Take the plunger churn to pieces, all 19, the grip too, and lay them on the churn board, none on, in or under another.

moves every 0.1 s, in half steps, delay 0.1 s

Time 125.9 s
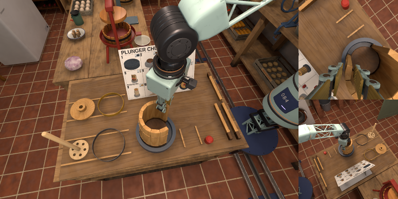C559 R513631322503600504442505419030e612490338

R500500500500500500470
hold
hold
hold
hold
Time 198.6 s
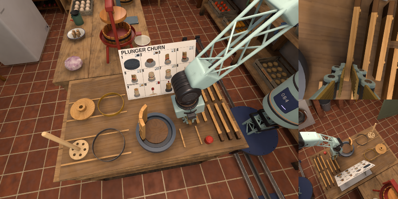C559 R550679325526596505595473515015e600505335

R500504500499500501514
R500504500499500501509
hold
hold
hold
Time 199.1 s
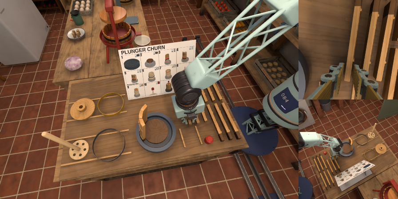C559 R549680325526597504595474515024e600505335

hold
hold
hold
R496484498
R492468500
R487452501
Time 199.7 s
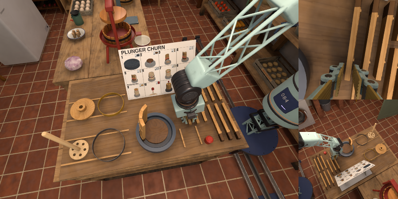C559 R549677325525597504595474515024e600504335

R483444499
R480432496500504500500
R480426496501508501504
R476420497501514504500
R476412497502520509500
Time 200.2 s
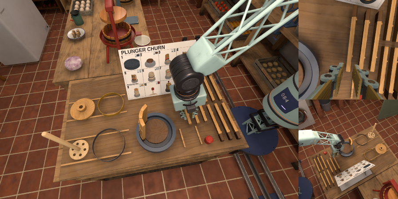C559 R544660324524597503596476511028e606496337

R476406497502524509500
R475404496502526509500
R472406496502528509500
R471406494504528510500
R466408495504528510504
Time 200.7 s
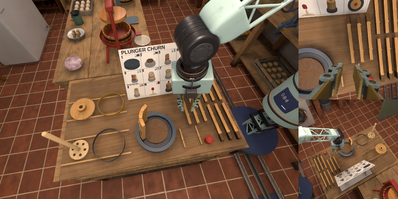C559 R537634323515599501598485487028e618483340

R456412496502528511500
R439430495502530511500
R424450490502530511500
R409476488504526510500
R401494489502522509500
